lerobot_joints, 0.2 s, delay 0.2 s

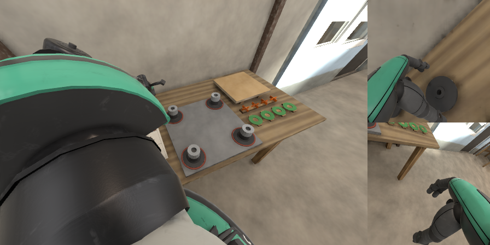R joints 26 106 -39 126 91 -32 4, 401 -337 217, 1 1 -100, 91 42 1, 84, tips 15 -3 124, 24 96 125, 6 96 125, -10 40 66, -22 39 59. L joints 62 95 -102 76 55 -28 80, 303 737 50, 0 0 -100, -44 -90 0, 96, tips 15 13 123, 23 -104 125, 6 -106 125, -10 -40 66, -21 -39 59. Torso joints 316. Base. Head 52 48. Camera 73 62 590, 37 53 -76, 79 -61 -5
{"right_j1.pos": 26.4, "right_j2.pos": 105.9, "right_j3.pos": -39.2, "right_j4.pos": 125.6, "right_j5.pos": 91.4, "right_j6.pos": -31.9, "right_j7.pos": 3.5, "right_grip.pos": 88, "right_thumb_x.pos": 14.7, "right_thumb_y.pos": -2.9, "right_thumb_z.pos": 124.1, "right_index_x.pos": 24.0, "right_index_y.pos": 96.2, "right_index_z.pos": 125.0, "right_middle_x.pos": 6.4, "right_middle_y.pos": 96.3, "right_middle_z.pos": 124.9, "right_ring_x.pos": -9.7, "right_ring_y.pos": 40.4, "right_ring_z.pos": 66.1, "right_little_x.pos": -21.5, "right_little_y.pos": 39.0, "right_little_z.pos": 59.1, "left_j1.pos": 61.8, "left_j2.pos": 95.1, "left_j3.pos": -101.8, "left_j4.pos": 75.8, "left_j5.pos": 55.0, "left_j6.pos": -28.4, "left_j7.pos": 80.1, "left_grip.pos": 100, "left_thumb_x.pos": 15.0, "left_thumb_y.pos": 12.6, "left_thumb_z.pos": 122.8, "left_index_x.pos": 23.4, "left_index_y.pos": -104.1, "left_index_z.pos": 124.9, "left_middle_x.pos": 5.8, "left_middle_y.pos": -105.9, "left_middle_z.pos": 124.9, "left_ring_x.pos": -9.6, "left_ring_y.pos": -40.1, "left_ring_z.pos": 65.7, "left_little_x.pos": -21.2, "left_little_y.pos": -39.2, "left_little_z.pos": 59.2, "t1.pos": 315.6, "forward.pos": 0.0, "left.pos": 0.0, "turn_left.pos": 0.0, "pan.pos": 52.1, "tilt.pos": 47.9}

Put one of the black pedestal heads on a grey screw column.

{"right_j1.pos": 26.3, "right_j2.pos": 105.8, "right_j3.pos": -39.1, "right_j4.pos": 125.6, "right_j5.pos": 91.3, "right_j6.pos": -31.9, "right_j7.pos": 3.6, "right_grip.pos": 88, "right_thumb_x.pos": 14.6, "right_thumb_y.pos": -2.8, "right_thumb_z.pos": 124.1, "right_index_x.pos": 23.9, "right_index_y.pos": 96.3, "right_index_z.pos": 124.9, "right_middle_x.pos": 6.3, "right_middle_y.pos": 97.0, "right_middle_z.pos": 124.8, "right_ring_x.pos": -9.8, "right_ring_y.pos": 40.6, "right_ring_z.pos": 65.3, "right_little_x.pos": -21.3, "right_little_y.pos": 39.1, "right_little_z.pos": 58.7, "left_j1.pos": 61.4, "left_j2.pos": 94.5, "left_j3.pos": -102.2, "left_j4.pos": 75.3, "left_j5.pos": 54.4, "left_j6.pos": -27.8, "left_j7.pos": 81.0, "left_grip.pos": 100, "left_thumb_x.pos": 14.9, "left_thumb_y.pos": 12.8, "left_thumb_z.pos": 123.2, "left_index_x.pos": 23.4, "left_index_y.pos": -104.8, "left_index_z.pos": 124.8, "left_middle_x.pos": 5.8, "left_middle_y.pos": -106.0, "left_middle_z.pos": 124.9, "left_ring_x.pos": -9.6, "left_ring_y.pos": -40.1, "left_ring_z.pos": 65.8, "left_little_x.pos": -21.0, "left_little_y.pos": -39.3, "left_little_z.pos": 59.2, "t1.pos": 315.6, "forward.pos": -0.1, "left.pos": 0.1, "turn_left.pos": 0.0, "pan.pos": 52.0, "tilt.pos": 47.9}
